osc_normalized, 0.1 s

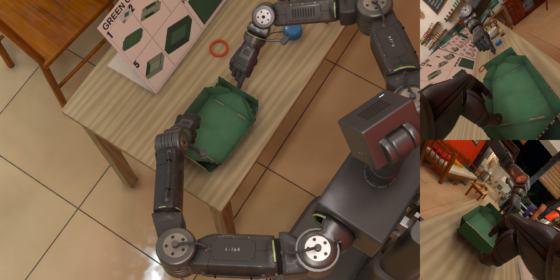R 523 -149 93, -2 25 -97, -7 97 25, 22, tips 12 17 105, 12 66 106, 5 37 62, -8 34 56, -17 33 50. L 542 68 95, 1 -5 -100, -34 94 -5, 21, tips 13 -14 105, 13 -60 105, 5 -37 62, -8 -34 56, -18 -33 50. Base. Camera 35 487 1709, 27 -25 -93, -81 -59 -8

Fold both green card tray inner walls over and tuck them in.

[0.004, -0.015, -0.015, 0.001, 0.002, -0.012, 0.53, 0.003, 0.017, -0.006, 0.002, -0.026, -0.007, 0.000, 0.000, -0.009, 0.000, 0.000, 0.000, 0.000, 0.000, 0.000, -0.017, 0.139, -0.004, -0.039, -0.010, -0.077, 0.59, 0.003, -0.023, -0.006, 0.006, 0.047, -0.009, 0.000, -0.001, -0.008, 0.000, 0.000, 0.000, 0.000, 0.000, 0.000, 0.000, 0.000, 0.000]
